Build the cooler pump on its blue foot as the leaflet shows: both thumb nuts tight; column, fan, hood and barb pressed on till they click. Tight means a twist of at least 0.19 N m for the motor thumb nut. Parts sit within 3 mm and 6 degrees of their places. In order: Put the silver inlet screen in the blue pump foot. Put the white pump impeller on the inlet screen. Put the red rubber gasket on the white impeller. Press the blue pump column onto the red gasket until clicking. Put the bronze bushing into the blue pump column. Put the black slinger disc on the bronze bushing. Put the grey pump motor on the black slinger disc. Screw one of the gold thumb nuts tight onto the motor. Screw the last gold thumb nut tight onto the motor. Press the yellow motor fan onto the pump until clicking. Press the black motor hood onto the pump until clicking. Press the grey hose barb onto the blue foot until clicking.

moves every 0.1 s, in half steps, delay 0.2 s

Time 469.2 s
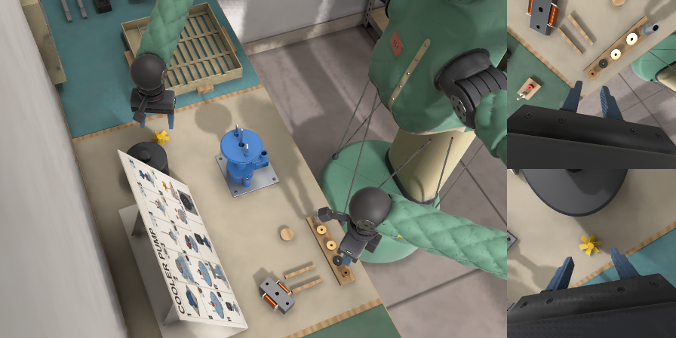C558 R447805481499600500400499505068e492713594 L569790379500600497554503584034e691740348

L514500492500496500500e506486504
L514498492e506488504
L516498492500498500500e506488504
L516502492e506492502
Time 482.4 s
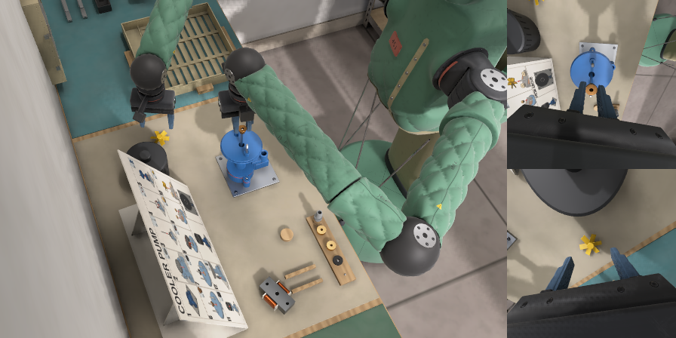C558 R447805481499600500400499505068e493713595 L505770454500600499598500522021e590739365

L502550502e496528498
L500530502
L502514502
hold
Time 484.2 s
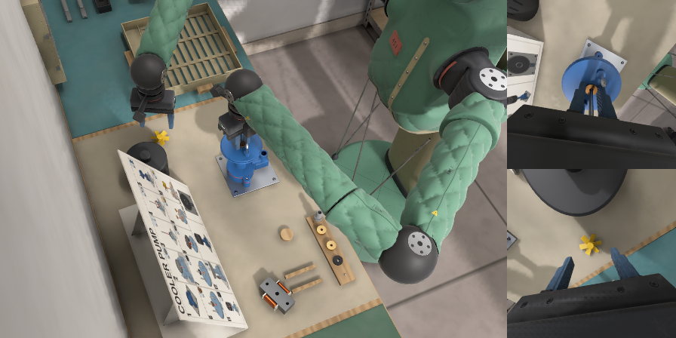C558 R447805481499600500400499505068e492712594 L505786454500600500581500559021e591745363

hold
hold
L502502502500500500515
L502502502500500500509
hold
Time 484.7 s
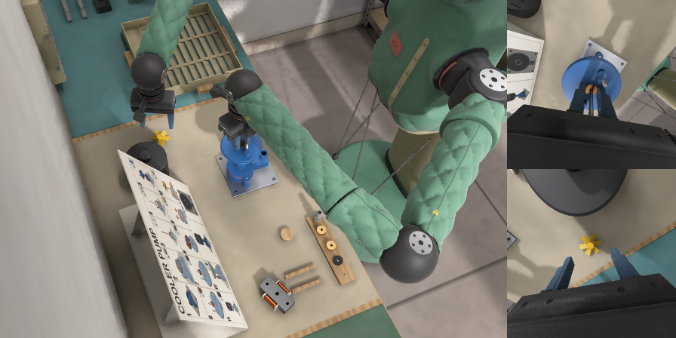C558 R447805481499600500400499505068e492713594 L505786454500600500580500561021e591745363

hold
hold
hold
hold
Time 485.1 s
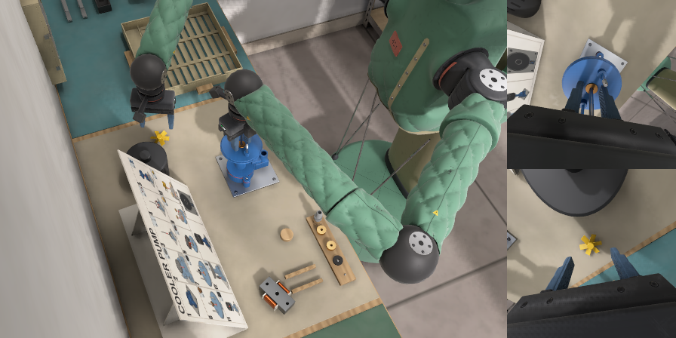C558 R447805481499600500400499505068e492713594 L505786454500600500579500561029e591745363

hold
L502484502
L502464502
L502434502
L504416502
L510412498e496466508
L516424488500500500507e508470500
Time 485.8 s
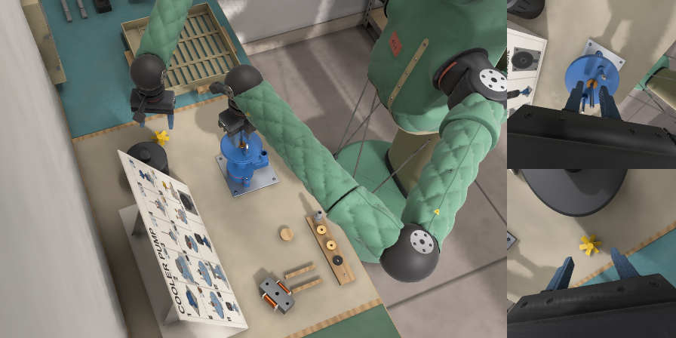C558 R446805481500600500400500505068e493713595 L505780453500600500580500561030e591743363

L538452464
L558478438
L570500424
L574512420e590526454
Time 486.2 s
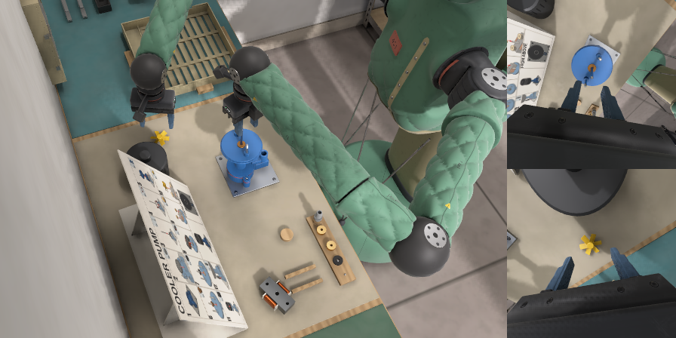C558 R447805481499600500400499505068e492713594 L507766451500600500580500561037e596736362

L572528422e592528459
L568540426
L568550428
L568552430
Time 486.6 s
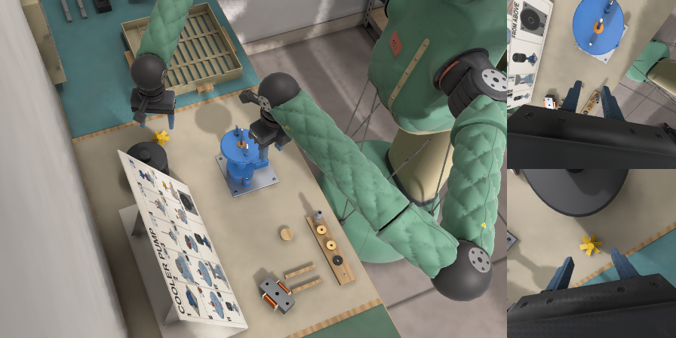C558 R447805481499600500400499505068e492713595 L524768433500600500580500560037e616741352

L568552430
L570552430
L570552432e602528487
L568552434e602524491
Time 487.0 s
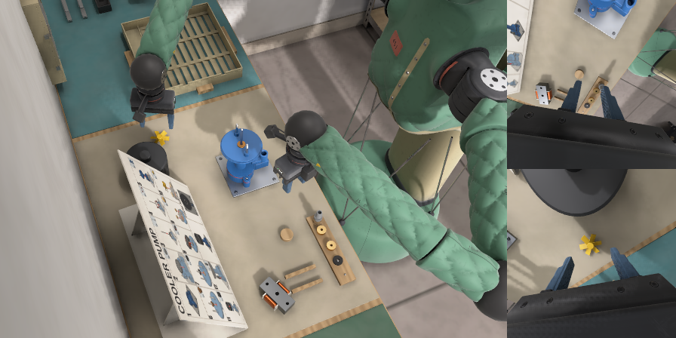C558 R447805481499600500400499505068e492713595 L538780417500600500580500560037e639749345

L568548434
L568548432
L568550430
L560546436
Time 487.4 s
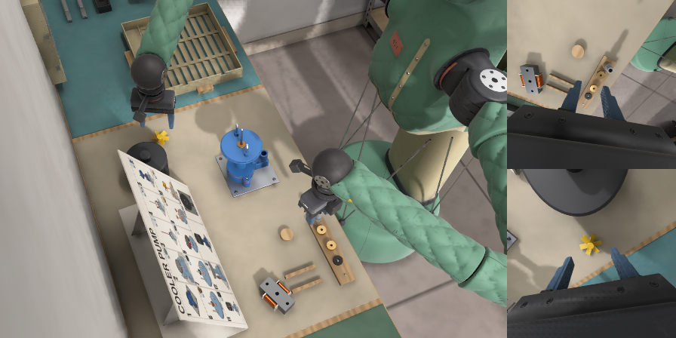C558 R447805481499600500400499505068e492713595 L553791403500600501580500560037e663754343

L546534452
L532520470
L516510486
hold
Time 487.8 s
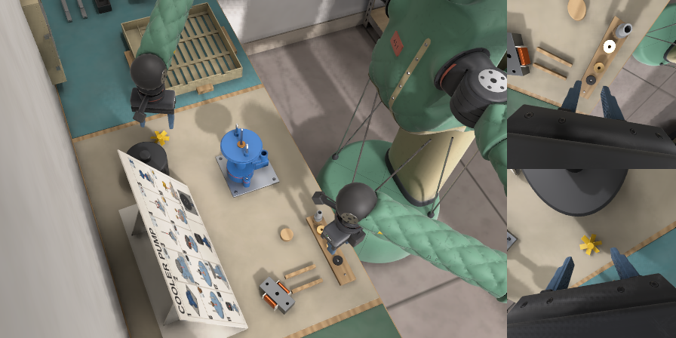C558 R447805481499600500400499505068e492713595 L566801389500600501580500561037e683758345

hold
hold
hold
hold
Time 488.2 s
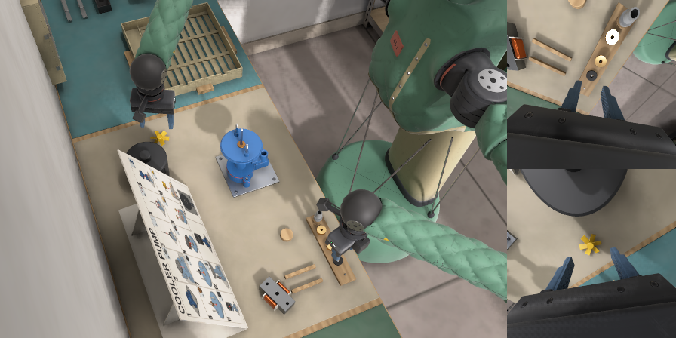C558 R446805481500600500400500505068e492713595 L568803387500600500580500561037e686759345

hold
L500514504
L498534506
L500548508
L500550508
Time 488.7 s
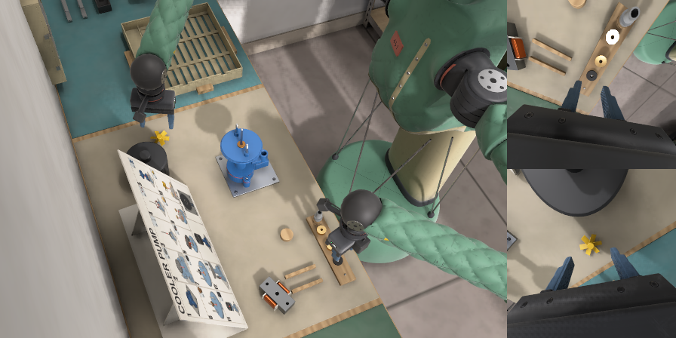C558 R447805481499600500400499505068e492713595 L568804387500600500580500561037e686759345

L500542504
L500534502
L502518500
hold
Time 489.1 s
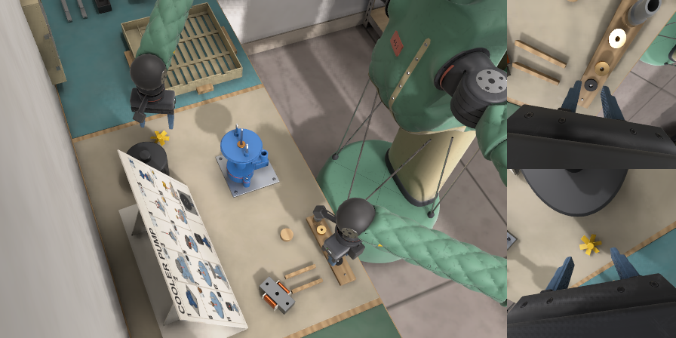C558 R447805481499600500400499505068e492713595 L567815388500600500580499561037e686760345

hold
hold
L502496502498500500477
hold
hold
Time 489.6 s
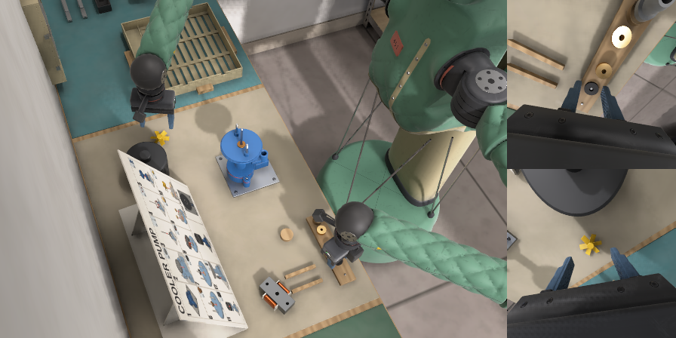C558 R447805481499600500400499505068e492713595 L567818388500600500580500561037e686761345

L500496504
hold
hold
hold
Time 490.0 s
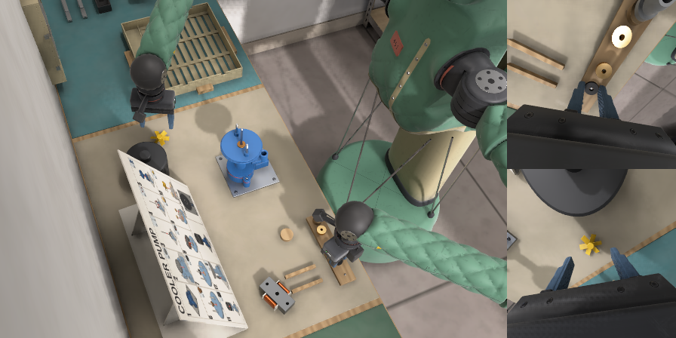C558 R447805481499600500400499505068e492713595 L567818388500600500580500561025e686761345

hold
L502480502
L502462504
L494444512
L484434524
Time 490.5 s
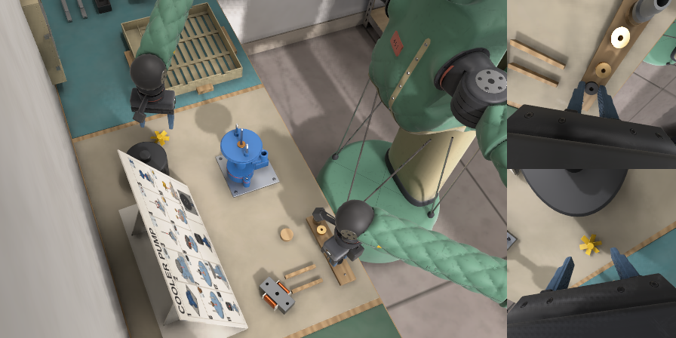C558 R447805481499600500400499505068e492713595 L567816388500600500580500561025e686761345

L462428542e430486492
L446432558e404480489
L438432566500500500500
L438432572
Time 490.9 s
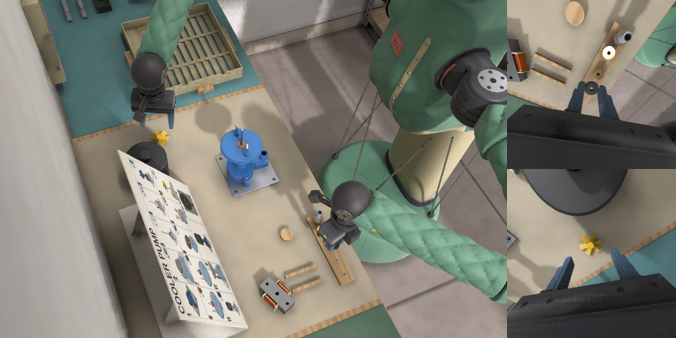C558 R447805481499600500400499505068e492713595 L562802394500600500580500560025e679759344

L440432572
L442436570
L438434570
L438436572e386468517
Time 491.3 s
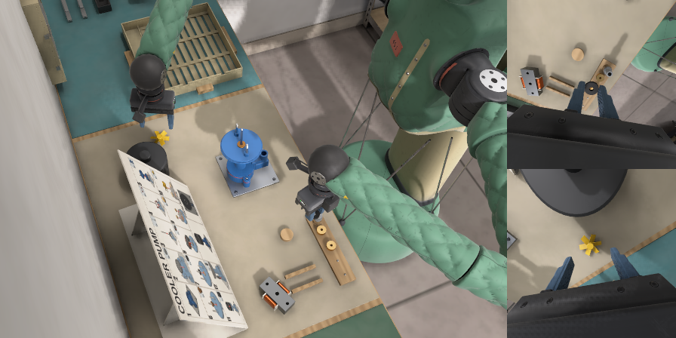C558 R447805481500600500400500505068e492713595 L548789408500600499580500561025e657754343

L440438570e392464521
L440436570e394466525
L438436570e394468531
L438440568e396470535
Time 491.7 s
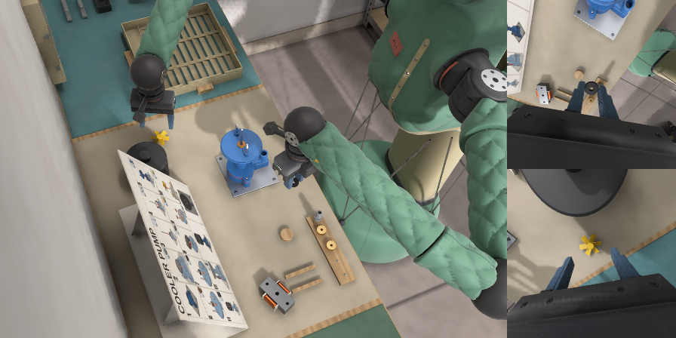C558 R447805481500600500400500505068e492713595 L536777420500600500579500561025e634747346

L436450572e396472541
L434460576e398474545
L430474580e396482551
L430484580e400488553
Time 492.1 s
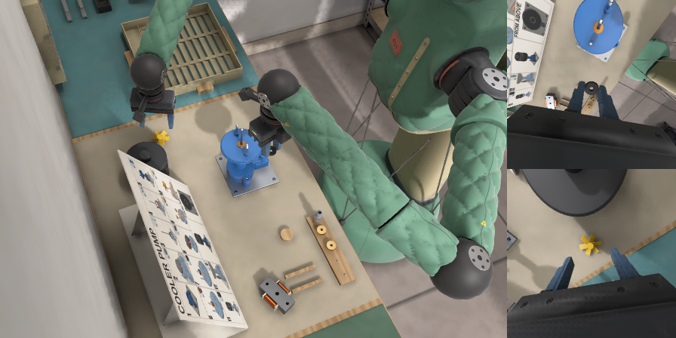C558 R447805481499600500400499505068e492712595 L520764437501600500579500561025e613738353

L444502566e418500546
L460516548e442510532
L480526526e468518516
L494530510e482522506
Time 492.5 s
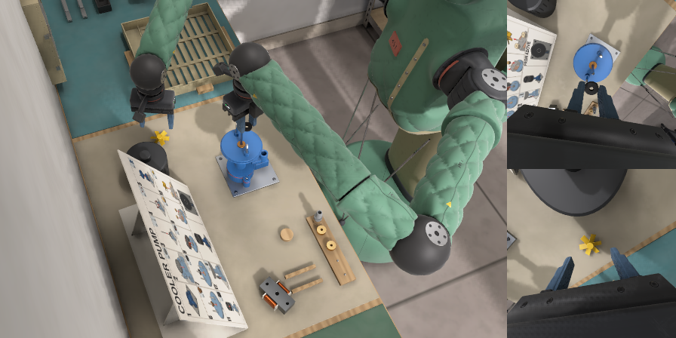C558 R446805481500600500400500505068e492713594 L506763451501600499579500561025e594734363

L502520502
L502504502
hold
hold
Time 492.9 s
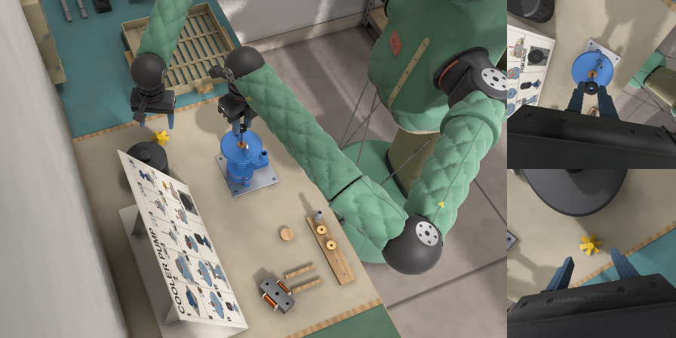C558 R447805481499600500400499505068e492712595 L505768453500600500580500561025e590737365

hold
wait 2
L502498502
L502500502500502500500
L502502502500514500500
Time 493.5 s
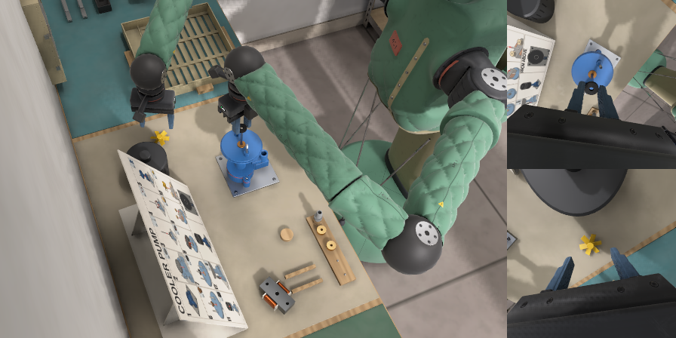C558 R447805481499600500400499505068e492713594 L504768453500600500580500561025e590737365

L502504504500528500500
L502504504500534500500
L502504504500534500500
L502506504500536500500
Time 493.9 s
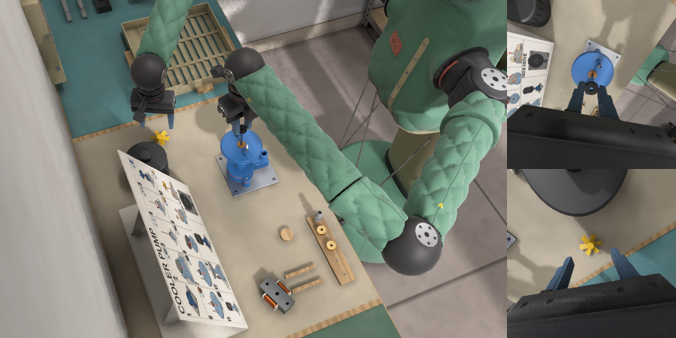C558 R447805481499600500400499505068e492713594 L505769453500600500585500552025e590738364

L502508504500536500500e492512504
L502510502498536500500
L502504502498534500500
L502498504500520500500
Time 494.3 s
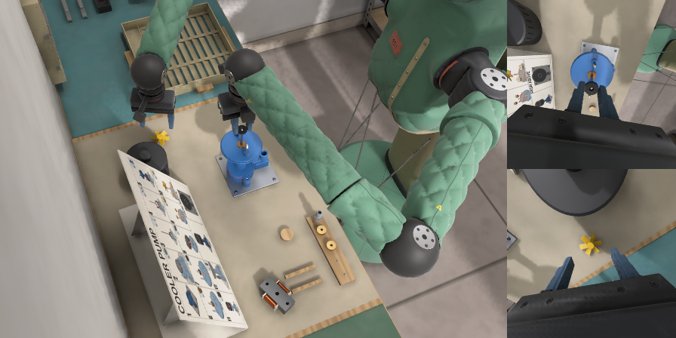C558 R447805481499600500400499505068e492713594 L505771454500600500596500529025e590740364

L502498504
hold
hold
L500516502
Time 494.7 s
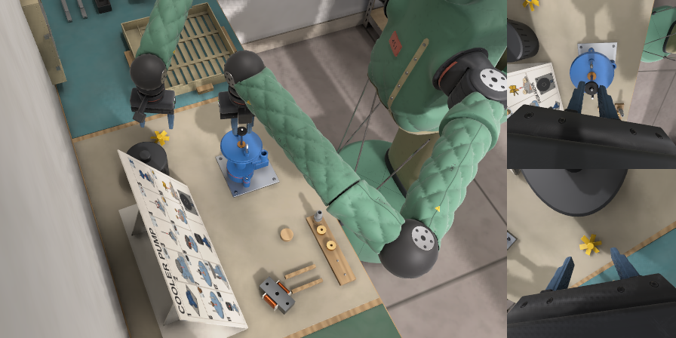C558 R447805481499600500400499505068e492713595 L505772454500600500599500513025e590741364

L500534502
L502550504
L502554504
L502542502
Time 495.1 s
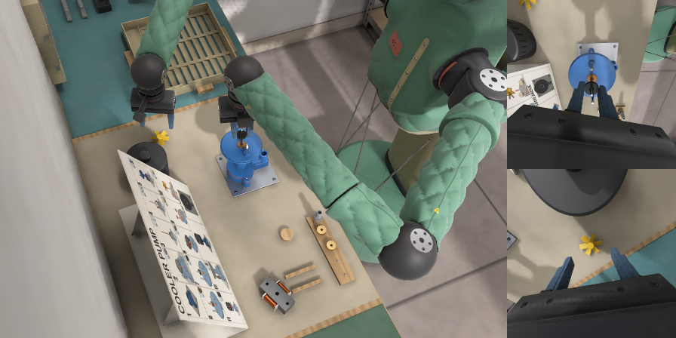C558 R447805481499600500400499505068e492713595 L505777454500600500599500513025e590743364

L502528502e496516500
L502512504
hold
hold
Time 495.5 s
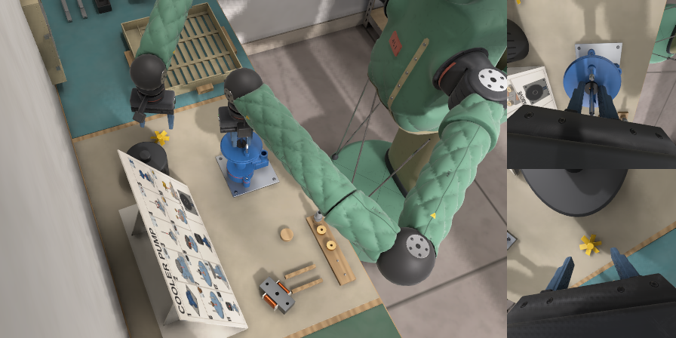C558 R447805481499600500400499505068e492713595 L505785454500600500599500513025e590748363

hold
L500498502
L500498500500502500514
L502498500500502500509
L502498502
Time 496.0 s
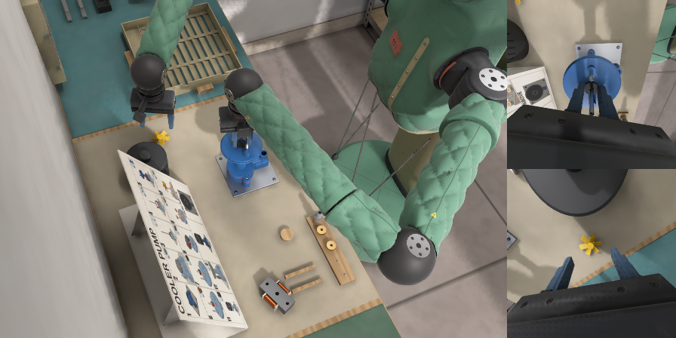C558 R447805481499600500400499505068e492713594 L505785454500600500599500513025e590747363

hold
hold
hold
L502478504
L502458504
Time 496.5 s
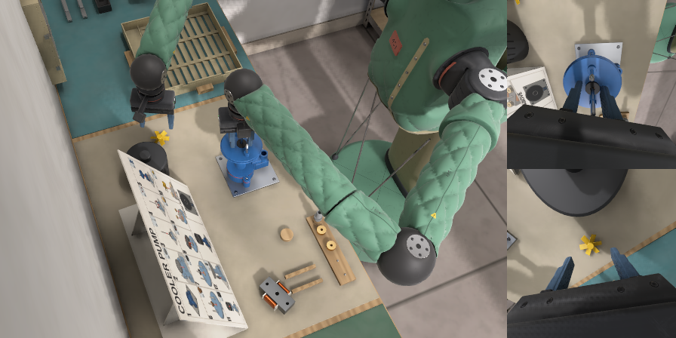C558 R447805481500600500400499505068e492713594 L505786453500600500599500513034e590747363

L502432504
L500416504
L502420494500502500500e496468508
L508434478500506500540
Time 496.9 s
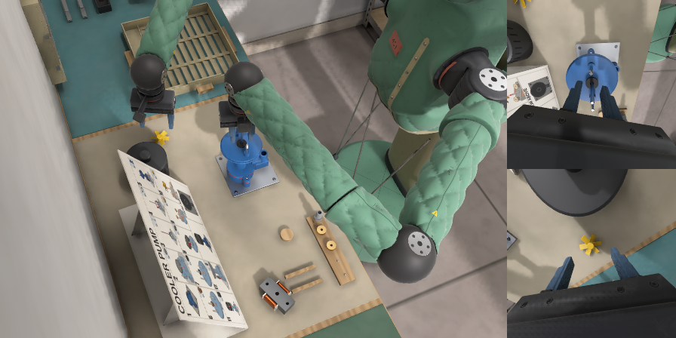C558 R447805481499600500400499505068e492712595 L505778454500600500599500513034e590744364

L516460446498514500540
L522484416500522500540
L527506400500526500540e564526460
L527516396500528500524e568528462
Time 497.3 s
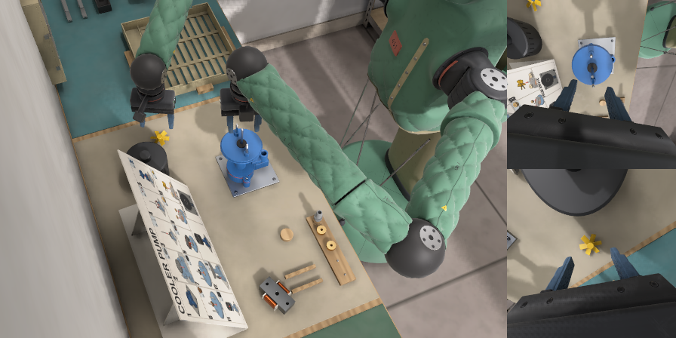C558 R447805481500600500400500505068e492713594 L506764448500600500600500507063e594739362

L527526398500530500500e570532464
L527536404498530500500
L529542406498530500500
L531552406500530500500
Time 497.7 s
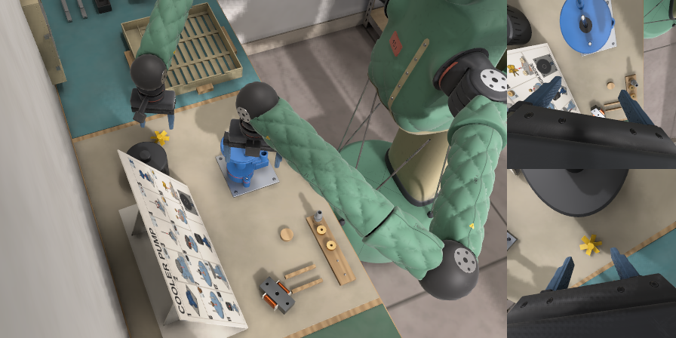C558 R447805481499600500400499505068e492713595 L512768425500600500599500486106e611744353

L529556404500528500500e568534476
L525554404498528500500
L523550408498528500500
L523550406498530500500
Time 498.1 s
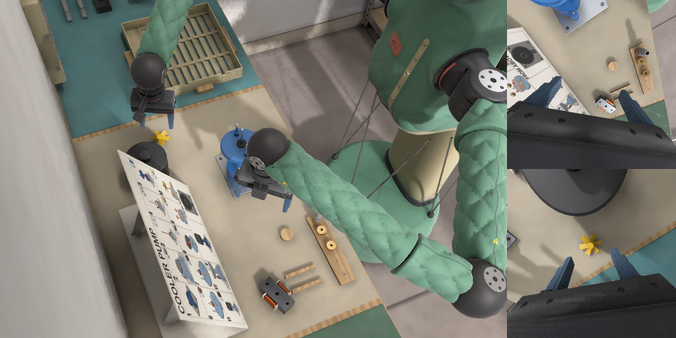C558 R447805481499600500400499505068e492713595 L518779405500600500594500465106e627751347

L525548408500530500500
L529550408500530500500
L528548410500528500500e548516494
L524544416498526502500e538512496
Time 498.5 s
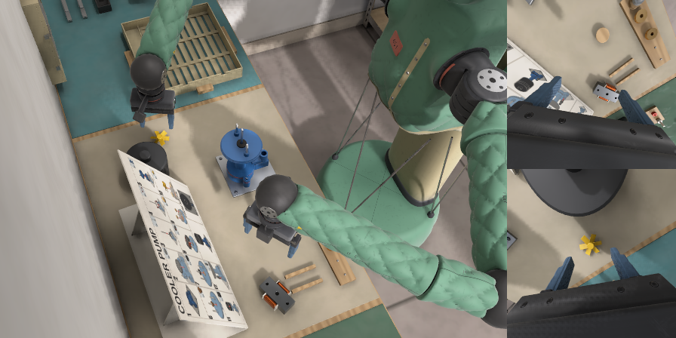C558 R447805481499600500400499505068e492713595 L523791384500600500584500445106e641757344

L516532438498518502500e522510498
L510522462498512500500
L504508484
hold
